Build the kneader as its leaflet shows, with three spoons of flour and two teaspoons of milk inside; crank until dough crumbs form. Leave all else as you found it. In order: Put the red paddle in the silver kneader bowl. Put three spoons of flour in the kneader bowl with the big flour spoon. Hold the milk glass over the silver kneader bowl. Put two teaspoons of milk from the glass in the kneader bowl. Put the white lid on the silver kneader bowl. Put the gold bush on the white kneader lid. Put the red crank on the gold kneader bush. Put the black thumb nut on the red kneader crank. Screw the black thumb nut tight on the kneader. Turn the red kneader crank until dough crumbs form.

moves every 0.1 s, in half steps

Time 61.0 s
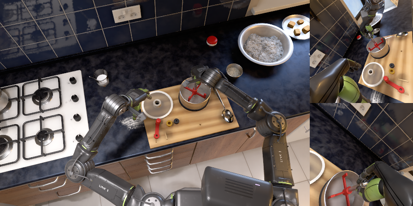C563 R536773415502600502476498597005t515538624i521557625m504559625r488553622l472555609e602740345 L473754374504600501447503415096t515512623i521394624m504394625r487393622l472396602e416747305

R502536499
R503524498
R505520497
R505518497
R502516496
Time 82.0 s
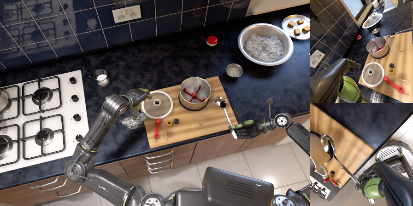C563 R577790363401500489499599512000t518543624i522555627m504552624r488548620l473549609e666764298 L473754374504600501447503415096t515512623i521394624m504394625r487393622l472396602e416746304

R492420530
R492420530
R494420529
R494426529t501534480l500499500e486474532
R496454518
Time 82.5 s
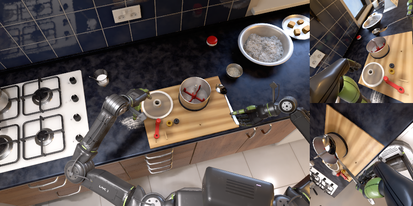C563 R576770372401500489499599512000t518544624i521556627m504552624r488548620l473548609e662759307 L473754373504600501447503415096t515512623i521394624m504394625r487393622l472396602e416746304

R500482503
R500496497
Rt500534480i497471485m500495497l500501500
hold
B501495504
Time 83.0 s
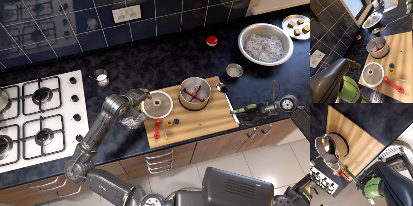C563 R576769372401500489499599512000t518544624i522556627m504552624r488548620l473549609e662758308 L473754373504600501447503415096t515512623i521394624m504394625r487393622l472396602e416746304

Rt499534480m501495498r500498499 B502487510
B503477518
B505469525
B506461531
Rt498533481l500499500 B507453536
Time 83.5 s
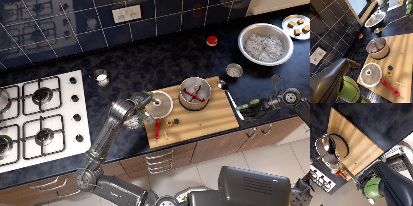C563 R581769377402500480498599511000t518544624i522556627m505552625r488547620l473549609e671758319 L479754369504600501455503411096t515512623i521394624m504394625r487393622l472396602e426746297

B509447541
B510443546
B511440549
B511438550
B512437550
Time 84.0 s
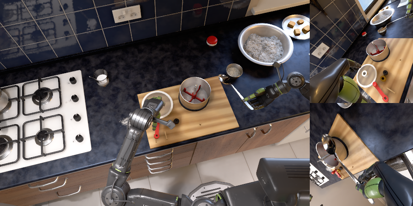C563 R592769389407500463496599511000t518544624i522556627m505552625r488547620l473548609e690758347 L492754363504600502472503404096t515512623i521394624m504394625r487393622l472396602e453746282

Rt497533481i497470485r501497499l499501500 B512437551
B511439549
B510442546
B509447542
B508452538
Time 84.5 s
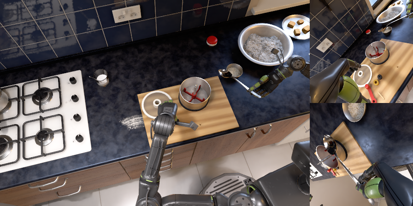C563 R600769402415500447493599510000t517544624i521556627m505552624r488546620l473549609e703758379 L507754359503600503489503401096t515512623i521394624m504394625r487393622l472396602e482746272

B507459533
Rt496533481i497470484m500496498l500499500 B505467527
B503475520
B502484512
B501493505
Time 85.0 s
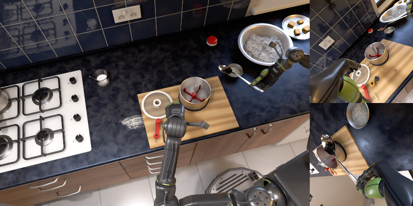C563 R603769408420500440493599509000t517543624i522555627m505552624r488547620l473548609e708758396 L513754358503600503497503400096t515512623i521394624m504394625r487393622l472396602e498746269

hold
hold
hold
hold
hold
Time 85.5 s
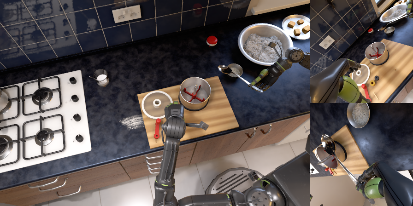C563 R602769408420500440493599509000t517543624i522555627m505552624r488547620l473548609e708758397 L512754358503600503497503400096t515512623i521394624m504394625r487393622l472396602e498746269

R519486509506520491500t495533481m500497499r501497498l500501500
R531474519511540477500
R533470526513548473500
R528474532513546473500
R525476541510546476500
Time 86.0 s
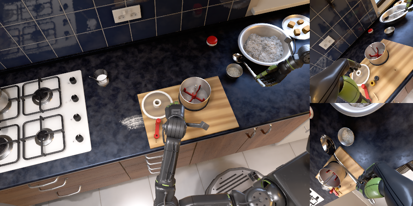C563 R609764416406523474519597516000t517543624i522555627m504552625r489547620l473549609e715750394 L513754357503600503497503400096t515512623i521394624m504394625r487393622l472396602e498746269

R527478552503546480500
R534476564490544490500
R541468579480542500500t494533481r500497498l500499500
R547464587472540505500
R550466590470540509500
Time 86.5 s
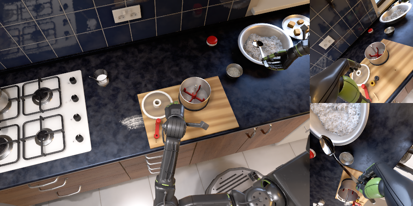C563 R620757438404526509525596490000t516543624i522555627m504552625r488547620l473548609e716746394 L513754358503600503497503400096t515512623i521394624m504394625r487393622l472396602e498746269

R547474589471538511500
R541492584474532509500
R526532557483522504500e495504503
R515566524494510502500
R510572507
